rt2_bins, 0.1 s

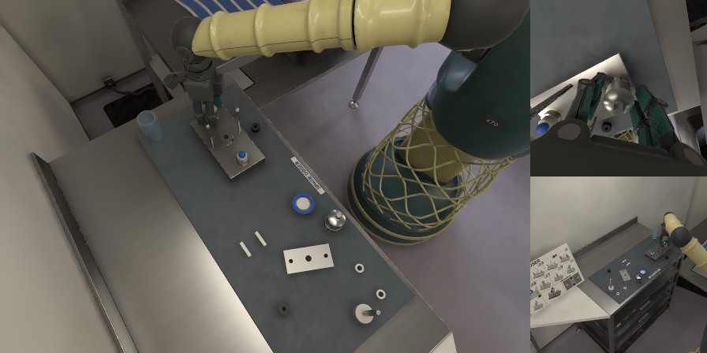R 694 -600 78, 0 0 -100, -84 -54 0, 52. Camera 995 -165 755, -34 -26 -90, -64 76 2

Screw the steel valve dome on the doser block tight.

0 128 128 128 128 128 144 137
